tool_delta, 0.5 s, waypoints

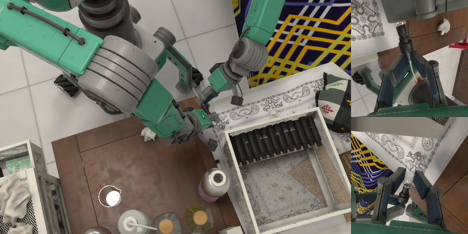R 93 1043 317, 54 79 30, -68 62 -39, 16. L 64 1040 382, -54 79 -30, -69 -62 -38, 6. Base. Camera 1630, -2 95 30, 100 2 0

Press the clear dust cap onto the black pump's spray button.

R494500500500500500494 L500500500500500500494 B500500500
